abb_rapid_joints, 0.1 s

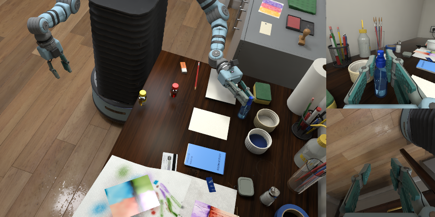R joints 45 -3 62 13 -106 -60, 504 -126 719, 0 26 -97, -91 39 10, 44. L joints -3 52 81 -49 -37 -76, 455 655 852, 72 69 0, 69 -72 0, 22. Torso joints 216. Camera 1280 483 1712, -60 -11 -79, -31 95 11
T_ROB_R: MoveAbsJ [45.1,-3.4,61.9,13.1,-105.8,-60.0], vmax, fine, tool0;
T_ROB_R: g_MoveTo 43.9;
T_ROB_L: MoveAbsJ [-2.6,51.8,80.6,-48.9,-37.3,-76.0], vmax, fine, tool0;
T_ROB_L: g_MoveTo 21.8;
Set_torso [216.4];

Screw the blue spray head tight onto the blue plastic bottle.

T_ROB_L: MoveAbsJ [-2.6,51.9,80.6,-48.7,-37.3,-76.2], vmax, fine, tool0;
T_ROB_L: g_MoveTo 0.0;
